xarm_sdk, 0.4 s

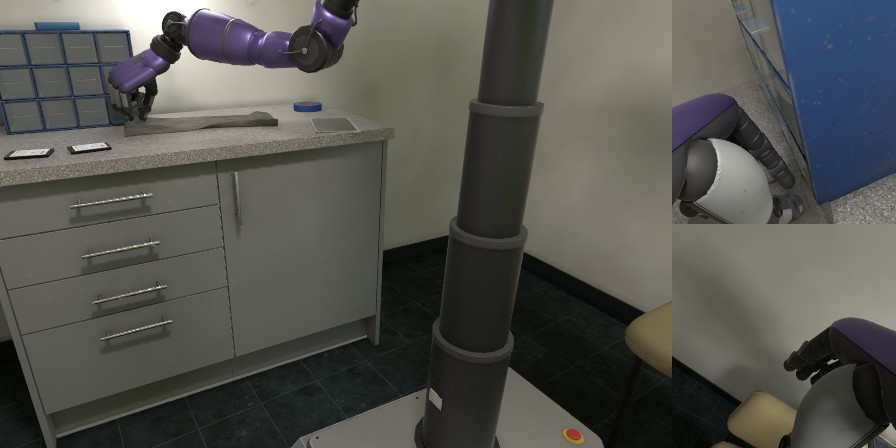R 659 79 1328, 0 0 -100, 100 0 0, 168, tips 26 -18 216, 37 182 218, 7 183 219, -22 184 213, -49 181 180. L -513 1094 950, 0 38 -93, 100 -3 -1, 0, tips 26 -63 217, 27 -103 220, 11 -77 130, -17 -70 116, -37 -68 104. Camera -663 -636 1231, 43 82 -39, 89 -46 0
right.set_servo_cartesian([659.3, 78.8, 1327.9, -180.0, 0.0, 90.0])
right.set_gripper_position(850)
right.move_thumb(26.2, -18.5, 216.2)
right.move_index(36.9, 182.4, 218.3)
right.move_middle(6.9, 183.1, 219.3)
right.move_ring(-21.9, 183.8, 212.8)
right.move_little(-49.1, 180.7, 180.0)
left.set_servo_cartesian([-512.7, 1094.5, 949.8, -179.1, -22.0, 88.2])
left.set_gripper_position(1)
left.move_thumb(25.6, -63.4, 217.2)
left.move_index(27.4, -103.0, 220.0)
left.move_middle(10.7, -76.7, 130.2)
left.move_ring(-17.2, -70.3, 115.6)
left.move_little(-37.5, -67.9, 104.0)

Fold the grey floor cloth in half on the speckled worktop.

right.set_servo_cartesian([659.5, 78.4, 1327.9, -180.0, 0.0, 90.0])
left.set_servo_cartesian([-505.2, 1062.8, 989.1, -179.1, -22.0, 88.1])
left.set_gripper_position(3)
left.move_thumb(25.6, -62.4, 218.2)
left.move_index(27.4, -102.9, 220.0)
left.move_middle(10.2, -76.4, 130.1)
left.move_ring(-17.4, -70.7, 115.5)
left.move_little(-37.1, -67.9, 104.0)
